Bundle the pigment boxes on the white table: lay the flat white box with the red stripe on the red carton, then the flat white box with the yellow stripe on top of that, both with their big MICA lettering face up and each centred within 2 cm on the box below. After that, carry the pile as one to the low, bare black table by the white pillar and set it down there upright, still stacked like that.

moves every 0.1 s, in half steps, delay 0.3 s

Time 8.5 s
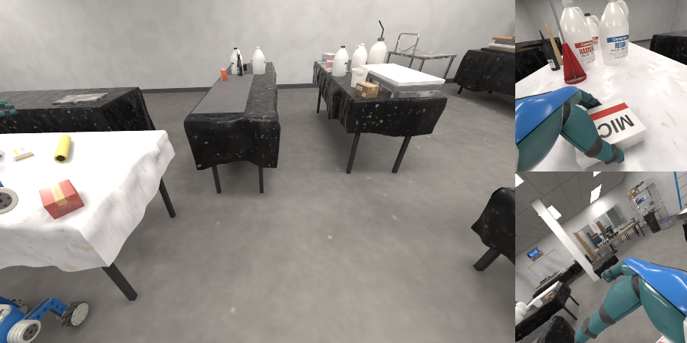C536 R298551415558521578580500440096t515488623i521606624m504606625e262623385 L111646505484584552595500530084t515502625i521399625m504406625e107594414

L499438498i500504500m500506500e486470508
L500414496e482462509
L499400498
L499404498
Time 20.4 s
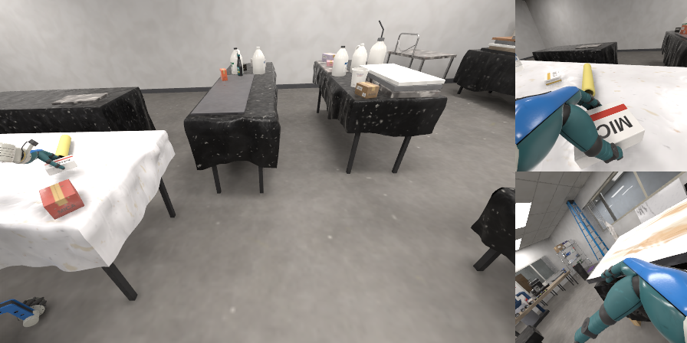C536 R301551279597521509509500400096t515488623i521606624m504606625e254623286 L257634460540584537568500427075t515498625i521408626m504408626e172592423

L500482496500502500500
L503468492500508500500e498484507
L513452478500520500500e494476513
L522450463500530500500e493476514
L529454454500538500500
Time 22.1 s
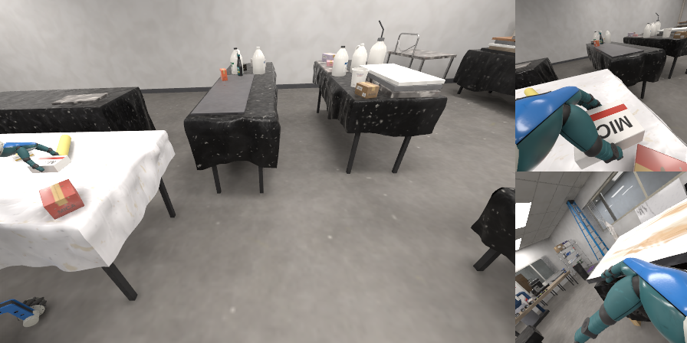C536 R301551279597521509509500400096t515488623i521606624m504606625e254623286 L276616433554584499498500400075t515498625i521408626m504408626e169584428

L535496452500542500500e513490495
L533500453499542498500
L534500454499540498500
L534506454500540500500
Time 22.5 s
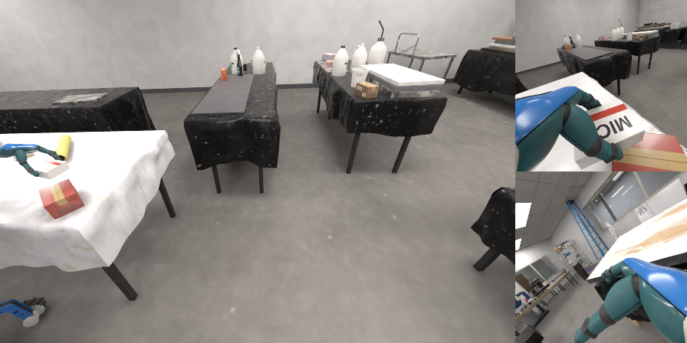C536 R301551279597521509509500400096t515488623i521606624m504606625e254623286 L284615423551584484470500405075t515498625i521408626m504408626e170583427

L534510454500538500500
L525518464500530500500
L515520477499520498500
L504514490
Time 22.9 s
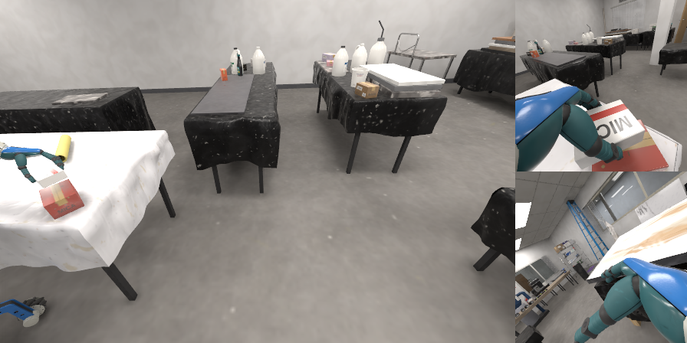C536 R301551279597521509509500400096t515488623i521606624m504606625e254623286 L291616413544584470444500417075t515498625i521408626m504408626e173582426

hold
L497496499500500500500
hold
hold
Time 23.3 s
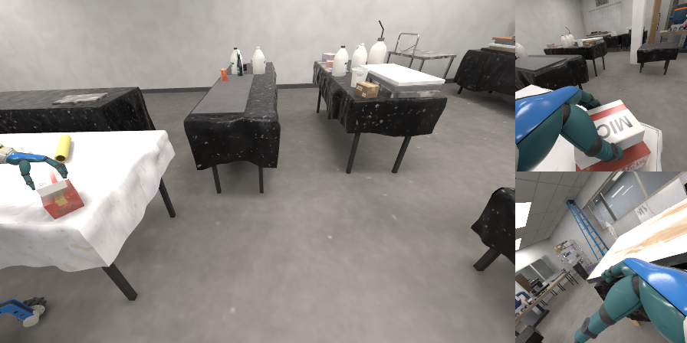C536 R301551279597521509509500400096t515488623i521606624m504606625e254623286 L295621407539584463431500427075t515498625i521408626m504408626e176584423

L498494501500494500500
L499494503499488498500
L501492504499484498500
L501494504500484500500
L501494502500490500500
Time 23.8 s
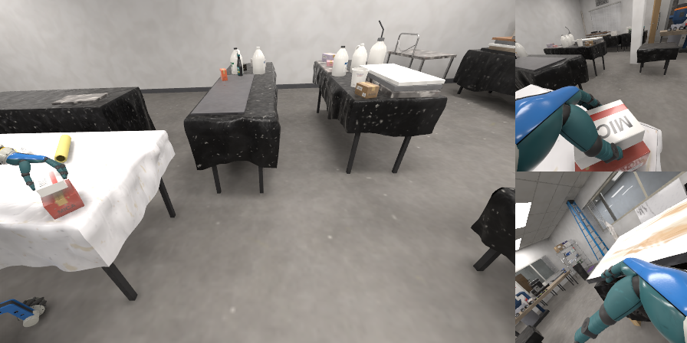C536 R301551279597521509509500400096t515488623i521606624m504606625e254623286 L295621407540584463432500426075t515498625i521408626m504408626e176584423

hold
hold
hold
hold
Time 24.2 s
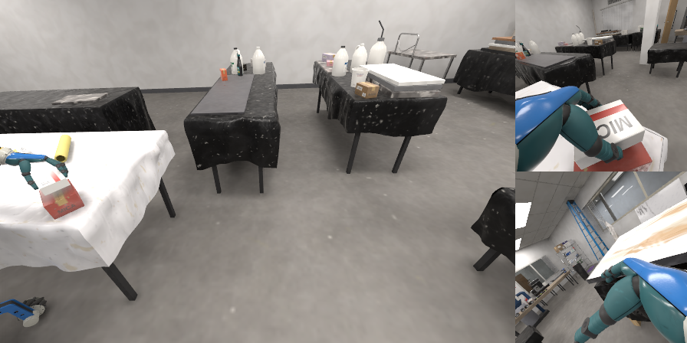C536 R301551279597521509509500400096t515488623i521606624m504606625e254623286 L296620408543584467440500420075t515498625i521408626m504408626e177584422

hold
L497498499
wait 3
L496506500500506500500
L494516500500510500500
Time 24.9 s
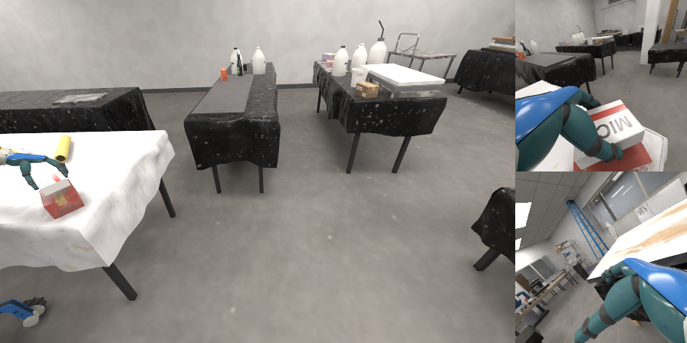C536 R301551279597521509509500400096t515488623i521606624m504606625e254623286 L296620408543584467440500420075t515498625i521408626m504408626e177585422

L492524501500510500500t500488501i499507500e493508503
L494524502499506498500e496506501
L496522501500504500500
L496518500t500491500i500505500m500504499
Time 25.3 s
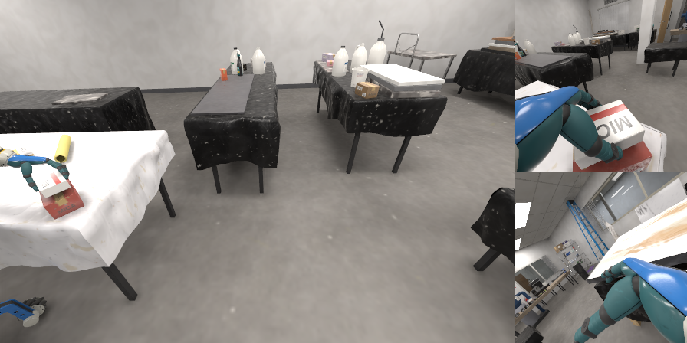C536 R301551279597521509509500400096t515488623i521606624m504606625e254623286 L295623408542584465436500423075t515498625i521408626m504408626e177586422

L497508499t500497500i500502500m500501500
L497500499t500501500i500499500m500499500
Lt500503500i500497500m500497500
Lt500505500i500496500m500495500
